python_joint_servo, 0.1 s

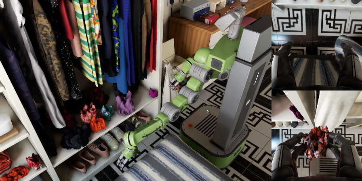R joints -66 -32 94 61 101 142 -91, 327 133 150, 41 3 -91, 2 -100 -2, 66, tips 19 -43 149, 18 39 149, -18 38 148, -18 -44 149. L joints 89 36 31 31 151 120 142, 143 773 15, 20 0 -98, 0 -100 0, 126, tips 18 74 147, 18 -74 147, -18 -74 147, -18 74 147. Torso joints 283. Camera -544 1252 1262, 59 -49 -64, -67 -75 -5
right.servo_j([-1.153, -0.550, 1.644, 1.064, 1.769, 2.483, -1.589])
right.gripper.move(0.066)
right.move_thumb(0.019, -0.043, 0.149)
right.move_index(0.018, 0.039, 0.149)
right.move_middle(-0.018, 0.038, 0.148)
right.move_ring(-0.018, -0.044, 0.149)
left.servo_j([1.547, 0.622, 0.543, 0.538, 2.629, 2.089, 2.480])
left.gripper.move(0.126)
left.move_thumb(0.018, 0.074, 0.147)
left.move_index(0.018, -0.074, 0.147)
left.move_middle(-0.018, -0.074, 0.147)
left.move_ring(-0.018, 0.074, 0.147)
torso.move(0.283)

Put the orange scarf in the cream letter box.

right.servo_j([-1.070, -0.739, 1.691, 1.276, 1.671, 2.615, -1.790])
right.gripper.move(0.051)
right.move_thumb(0.019, -0.042, 0.149)
right.move_index(0.018, 0.030, 0.148)
right.move_middle(-0.018, 0.031, 0.148)
right.move_ring(-0.019, -0.029, 0.148)
left.servo_j([1.548, 0.620, 0.545, 0.539, 2.630, 2.087, 2.481])
